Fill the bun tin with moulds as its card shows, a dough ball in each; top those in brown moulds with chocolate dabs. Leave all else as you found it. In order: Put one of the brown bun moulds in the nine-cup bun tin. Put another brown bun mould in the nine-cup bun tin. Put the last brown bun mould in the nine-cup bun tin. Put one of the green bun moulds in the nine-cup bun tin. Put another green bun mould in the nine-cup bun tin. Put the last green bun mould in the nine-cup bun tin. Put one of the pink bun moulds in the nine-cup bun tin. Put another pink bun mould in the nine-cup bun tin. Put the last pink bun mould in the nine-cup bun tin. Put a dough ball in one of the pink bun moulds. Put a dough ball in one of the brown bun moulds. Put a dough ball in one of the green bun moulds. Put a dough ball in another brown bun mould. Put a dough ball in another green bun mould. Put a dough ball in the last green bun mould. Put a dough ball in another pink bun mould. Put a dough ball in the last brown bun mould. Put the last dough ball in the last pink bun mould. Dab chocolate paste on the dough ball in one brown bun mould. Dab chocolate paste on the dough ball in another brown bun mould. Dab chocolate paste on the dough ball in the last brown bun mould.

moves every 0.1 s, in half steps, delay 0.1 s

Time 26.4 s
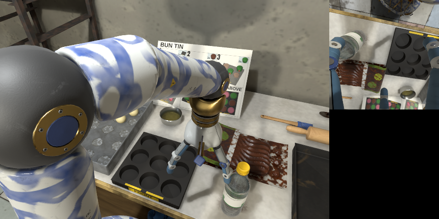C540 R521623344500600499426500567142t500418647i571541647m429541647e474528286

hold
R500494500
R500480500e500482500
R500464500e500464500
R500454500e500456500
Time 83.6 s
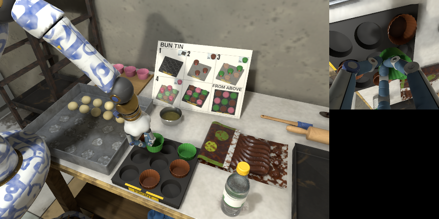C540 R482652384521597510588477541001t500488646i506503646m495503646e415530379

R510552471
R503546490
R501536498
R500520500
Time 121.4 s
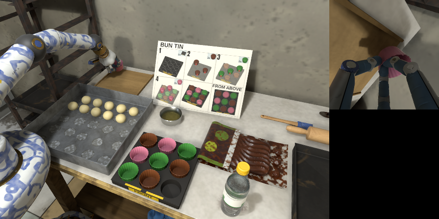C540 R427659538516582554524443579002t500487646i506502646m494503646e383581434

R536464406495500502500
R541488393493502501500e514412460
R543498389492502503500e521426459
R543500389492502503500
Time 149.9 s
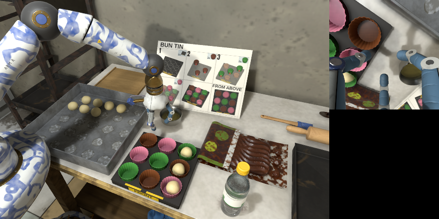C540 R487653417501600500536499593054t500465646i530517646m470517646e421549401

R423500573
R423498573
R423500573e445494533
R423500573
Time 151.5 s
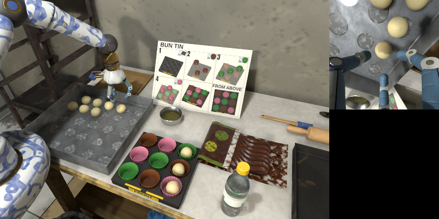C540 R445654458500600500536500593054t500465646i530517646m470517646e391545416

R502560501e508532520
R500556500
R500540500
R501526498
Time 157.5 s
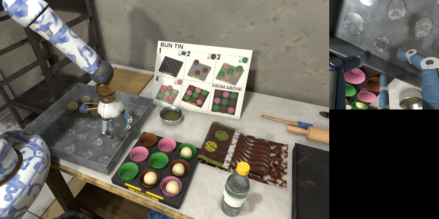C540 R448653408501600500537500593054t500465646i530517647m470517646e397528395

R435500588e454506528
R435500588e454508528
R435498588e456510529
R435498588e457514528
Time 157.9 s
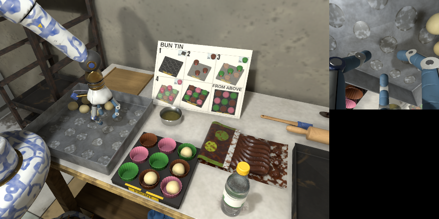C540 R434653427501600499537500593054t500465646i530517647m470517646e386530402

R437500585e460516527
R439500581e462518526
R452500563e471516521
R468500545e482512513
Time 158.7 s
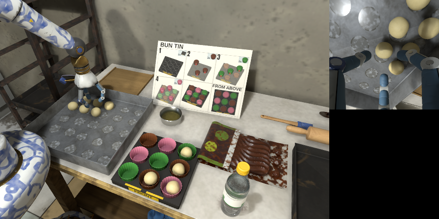C540 R416653452501600500537500593054t500465646i530517647m470517646e374535410

R502524501
R502548501501498503500
R502558501
R502556501
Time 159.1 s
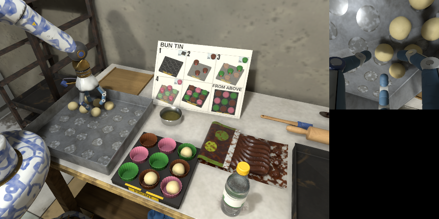C540 R416659452500600500537500593054t500465646i530517647m470517646e376537412

R500542500
R500526500
hold
R500502500
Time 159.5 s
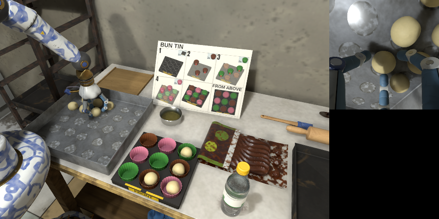C540 R416668452499600500536500593054t500465646i530517647m470517646e379543417

hold
hold
R500500500t500502500i497499500m502499500
Rt500508500i495497500m507496500
R500502500t500510500m509495500
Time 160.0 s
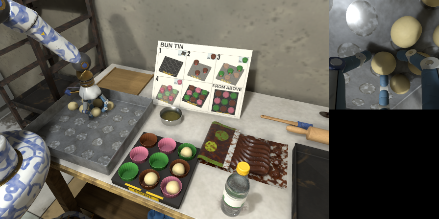C540 R416669452499600500536500593052t500467646i529517647m471517646e379543417

Rt500505500i495497500m504498500
Rt500504500i495497500m504498500
R500496500t500502499i498499499m502499499
R500486500i498499499m502498499
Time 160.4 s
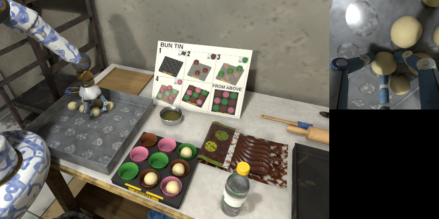C540 R416669452499600500536500593039t500473647i524514647m476514647e379543417

R501474498t500502499m503498499
R501452498
R505436494e481468470
R523430476e491464464
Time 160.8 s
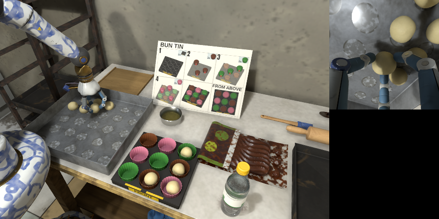C540 R416661452500600500536500593038t500474646i524514646m477514646e378539414

R545438455
R563462438
R574486430
R575498426
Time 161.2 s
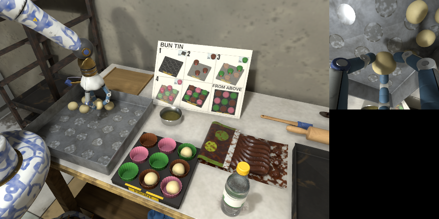C540 R427650441499600501536500593037t500474646i524514646m477513646e379532406

R575500426
R575500426
R576500424
R575500426e543504486
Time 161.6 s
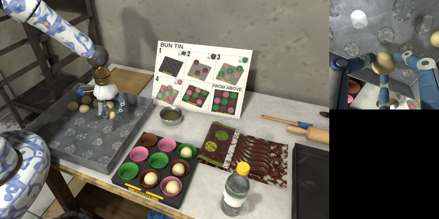C540 R444650425499600501536500593037t500474646i524514646m477513646e390530401

R575500426
R575500426
R575498423499502497500
R574498425
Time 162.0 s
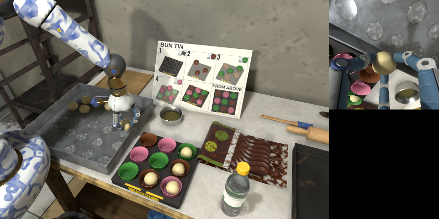C540 R460650409499600501536500593037t500474646i524514646m478513646e401532397

R575500426
R576500424
R574500425e551524479
R575506428
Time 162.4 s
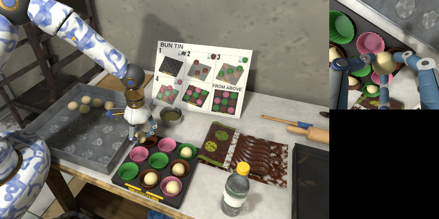C540 R477650392499600500537500593037t500474646i524514646m478513646e413535391

R569516434
R550530449
R530542468
R513542487
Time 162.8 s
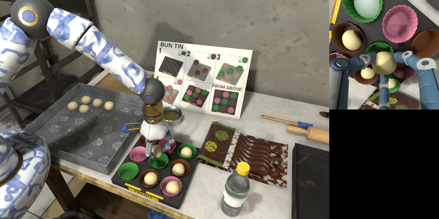C540 R490655379499600500537500593037t500474646i524514646m478513646e425542386

R504536496
R501520498
hold
hold
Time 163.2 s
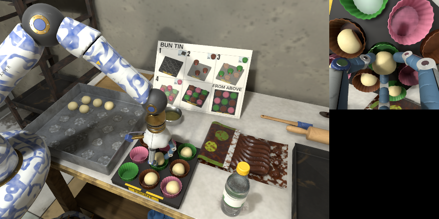C540 R491662378500600500537500593037t500474646i524514646m478513646e429546386

R499498502
hold
hold
R500498500i499500500m500499500
R499494502t500497500i502501500m497501500
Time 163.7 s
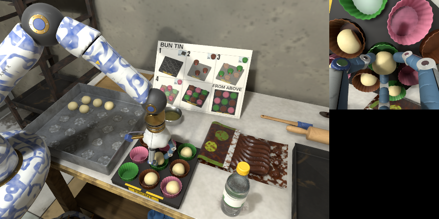C540 R491662378500600500537500593037t500474646i524514646m478513646e429546386

R494476508t500492500i505503500m493504500
R486458520t500491500i506504500m493504500
R465460547i505503500
R448474572
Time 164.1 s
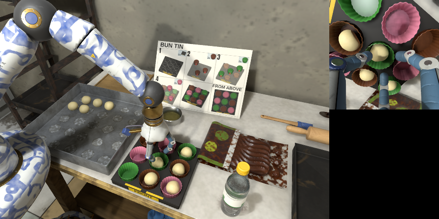C540 R488656382500600501537499593050t500466646i528517646m471516646e426543386

R438488587e447480543
R433496592e446486544
R433500592e449490539
R434500590e451492536
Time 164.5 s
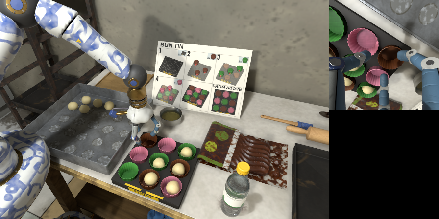C540 R475653401501600500537500593054t500465646i530518646m470517646e414538394

R434500590e452496534
R434500590
R434500590
R433500592
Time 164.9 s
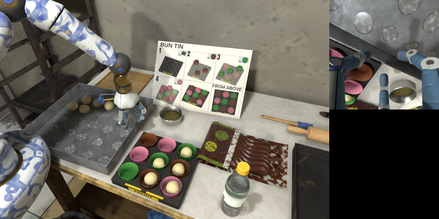C540 R460653420500600500537500593054t500465646i530518646m470517646e403537402

R433500592
R434498590
R434498590
R434500590e454518533
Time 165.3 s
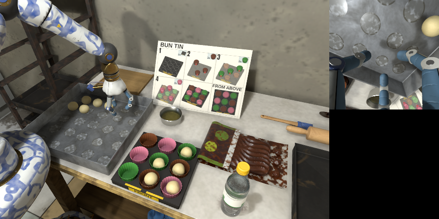C540 R446653440500600500537500593054t500465646i530518646m470517646e393538408

R435500588e456522534
R440500584
R451500565502498501500
R466500545
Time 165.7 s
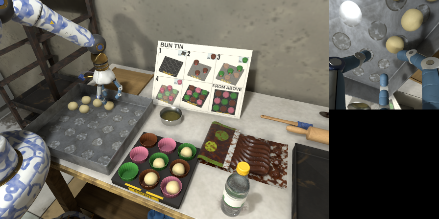C540 R432653459500600499537500593054t500465646i530518646m470517646e383542415

R483500525
hold
R500500500
hold
